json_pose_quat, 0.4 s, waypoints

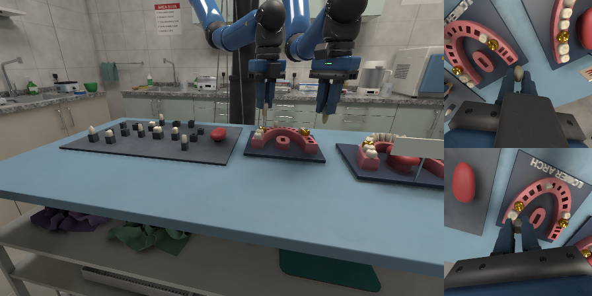R 531 148 1037, 0 0 -100, -52 85 0, 17. L 586 306 1042, 0 0 -100, 69 72 0, 17. Base. Camera 1162 164 1151, -90 -21 -38, -23 97 0
{"right": {"position": [0.531, 0.148, 1.037], "rotation": [0.001, 0.272, -0.962, -0.001], "gripper": 0.017}, "left": {"position": [0.586, 0.306, 1.042], "rotation": [0.000, 0.371, 0.929, 0.000], "gripper": 0.017}, "base": [0.000, 0.000, 0.000]}

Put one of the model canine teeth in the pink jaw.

{"right": {"position": [0.531, 0.147, 1.037], "rotation": [0.001, 0.273, -0.962, 0.000], "gripper": 0.000}, "left": {"position": [0.586, 0.306, 1.041], "gripper": 0.000}, "base": [-0.010, 0.023, 0.000]}
